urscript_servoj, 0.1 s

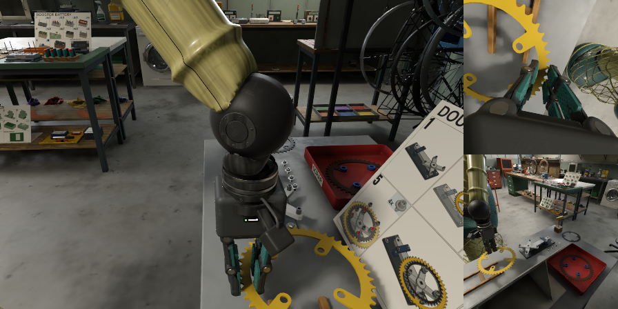R joints 160 -1 -61 133 27 -41 -117, 329 -579 966, -1 -1 -100, -59 81 0, 19. Torso joints 506. Base. Camera 75 -714 1312, 74 46 -48, 53 -85 0
servoj([2.7983, -0.0200, -1.0678, 2.3294, 0.4685, -0.7119, -2.0394])
rq_move(212)
set_torso([0.506])
set_base([0.000, 0.000, 0.0000])

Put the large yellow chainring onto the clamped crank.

servoj([2.7641, -0.0912, -1.0013, 2.3185, 0.5358, -0.7613, -1.9995])
rq_move(255)
set_base([0.000, 0.000, -0.0005])
